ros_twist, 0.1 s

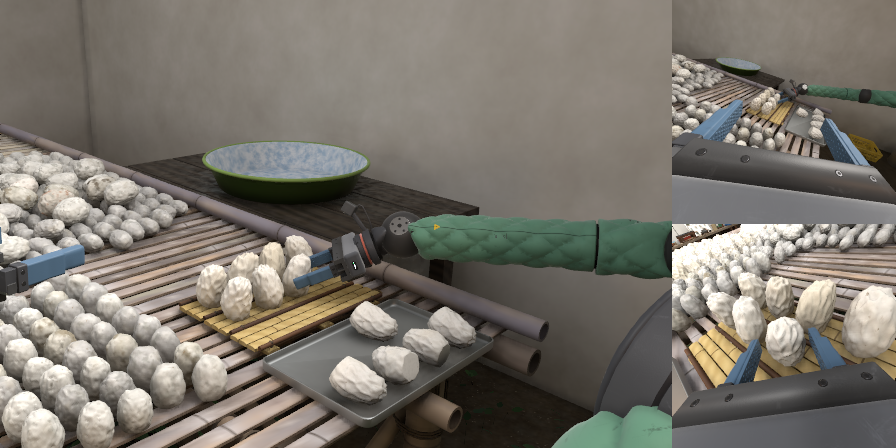R 1012 35 57, 41 82 -41, 90 -45 0, 66. L 670 518 304, 58 -81 -7, -81 -58 1, 110. Camera -47 557 561, 83 -46 -32, -48 -88 4

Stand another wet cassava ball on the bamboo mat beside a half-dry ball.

right_twist: {linear: {x: -0.094, y: -0.100, z: 0.157}, angular: {x: -0.36, y: -0.13, z: 0.35}}
right_gripper: {position: 0.070}
left_twist: {linear: {x: -0.001, y: 0.002, z: 0.000}, angular: {x: 0.00, y: 0.00, z: 0.00}}
left_gripper: {position: 0.110}
